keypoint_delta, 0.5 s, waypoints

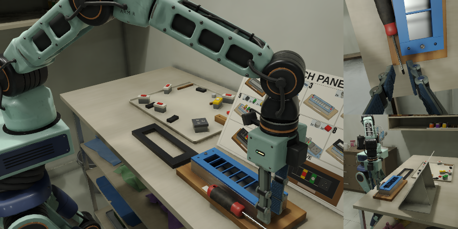R 172 456 489, 0 100 0, 77 0 64, 26. Base. Camera 545, -2 44 90, 100 6 0

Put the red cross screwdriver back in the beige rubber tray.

R498547500501500500501500500 B500500500
